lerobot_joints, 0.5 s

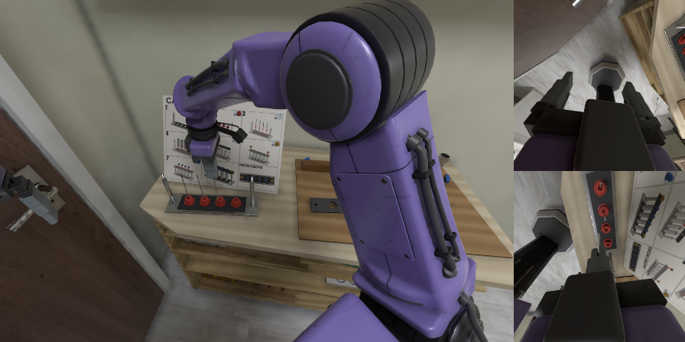R joints 153 -6 5 91 24 -73 -28, 534 -180 1024, 0 0 -100, 80 -60 0, 2. L joints 158 14 23 90 5 -90 49, 511 186 1106, 0 0 -100, 0 -100 0, 94. Torso joints 705. Base. Head -34 43. Camera 118 -46 1426, 60 -41 -69, -56 -83 0
{"right_j1.pos": 153.1, "right_j2.pos": -6.5, "right_j3.pos": 4.8, "right_j4.pos": 90.5, "right_j5.pos": 24.4, "right_j6.pos": -73.2, "right_j7.pos": -27.5, "right_grip.pos": 2, "left_j1.pos": 157.8, "left_j2.pos": 13.9, "left_j3.pos": 23.0, "left_j4.pos": 89.5, "left_j5.pos": 5.1, "left_j6.pos": -89.7, "left_j7.pos": 49.4, "left_grip.pos": 100, "t1.pos": 704.8, "forward.pos": 0.0, "left.pos": 0.0, "turn_left.pos": 0.0, "pan.pos": -34.1, "tilt.pos": 43.4}

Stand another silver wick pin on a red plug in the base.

{"right_j1.pos": 148.7, "right_j2.pos": -5.3, "right_j3.pos": 3.4, "right_j4.pos": 86.7, "right_j5.pos": 23.3, "right_j6.pos": -72.8, "right_j7.pos": -28.8, "right_grip.pos": 0, "left_j1.pos": 157.9, "left_j2.pos": 14.0, "left_j3.pos": 22.9, "left_j4.pos": 89.7, "left_j5.pos": 5.1, "left_j6.pos": -89.7, "left_j7.pos": 49.4, "left_grip.pos": 100, "t1.pos": 704.8, "forward.pos": 0.0, "left.pos": 0.0, "turn_left.pos": 0.0, "pan.pos": -34.1, "tilt.pos": 43.4}
